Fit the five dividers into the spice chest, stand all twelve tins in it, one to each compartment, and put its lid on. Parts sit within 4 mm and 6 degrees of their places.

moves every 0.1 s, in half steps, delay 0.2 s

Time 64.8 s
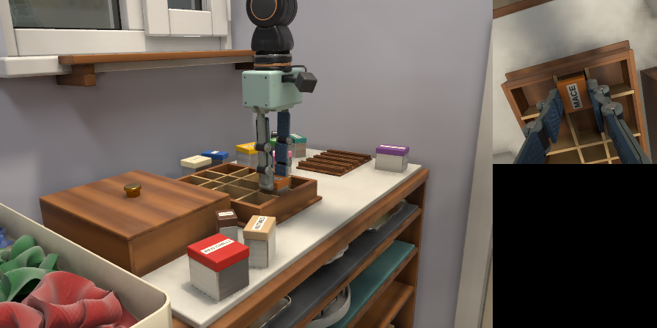C516 R509555421500600500436500423034e570429389

R500500500
hold
R500500500500500500514
R500500500500500500509
hold
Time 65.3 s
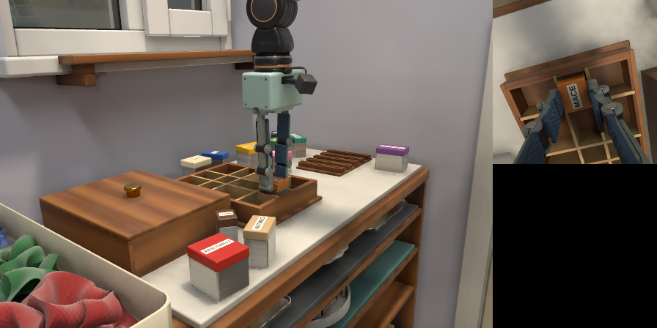C516 R509555421500600500436500424036e570429389

hold
R500498500
R500484500
R497468505
R481450521505500505500
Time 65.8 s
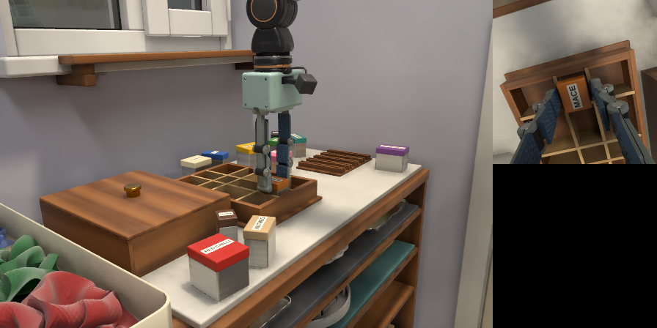C516 R509555421500600500436500424043e571429389

R462444542514500512522
R445458563523502519500
R432480575530504524500
R431494579534504527500
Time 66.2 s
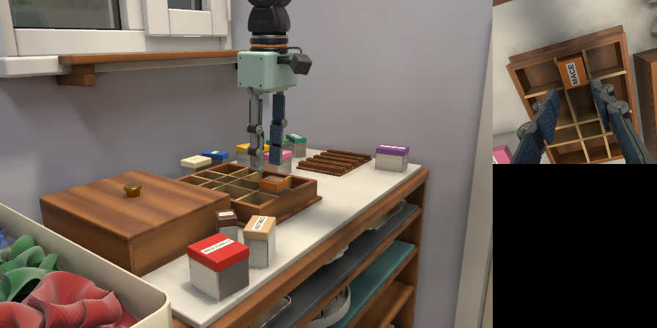C516 R503544427494600507436502424050e573427387

R431498579537504529500
R433504577537504529500
R432510575534504527500
R441516565527502520500
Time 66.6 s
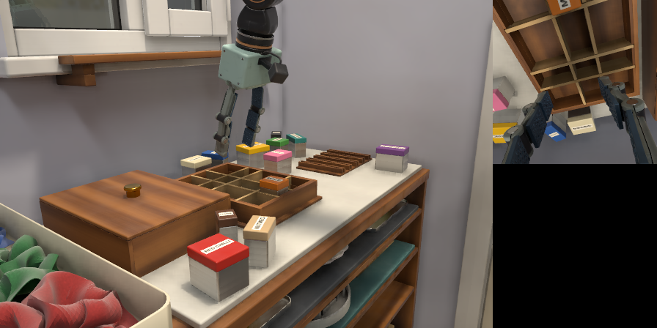C516 R488543444476592532432508427065e567430384

R452522556520502515500
R469522539
R483520523
R493510509
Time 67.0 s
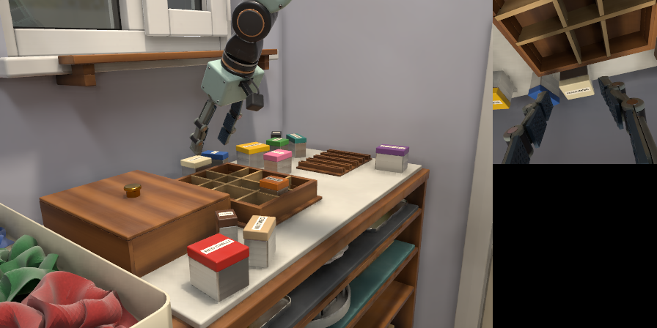C516 R477547458465581547430511430065e557438382

R498506502
hold
hold
R495514507
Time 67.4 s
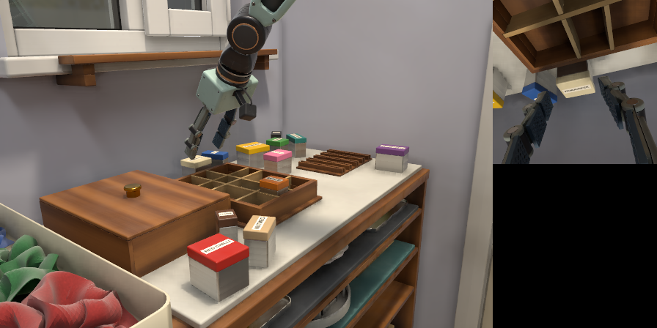C516 R475549460465580548429511430065e556440382

R488528516502500500500
R487532520
R488526516
R492518511
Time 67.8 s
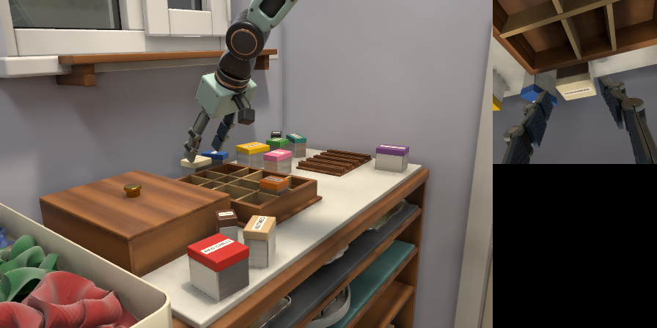C516 R474553462465580549429512430065e553444384

R493514507
R497508505
R498504502
hold
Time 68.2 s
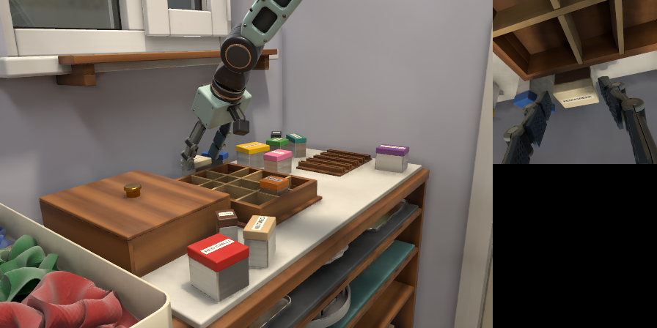C516 R472557464465580549429512430065e551447386

hold
R500500502500498500477
hold
hold
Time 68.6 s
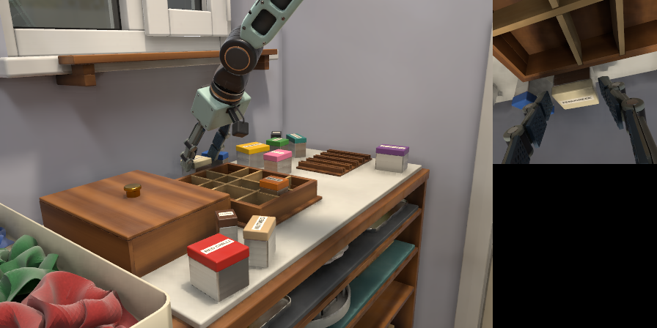C516 R472557464465580549430512430064e551447386

R500500498
hold
hold
hold
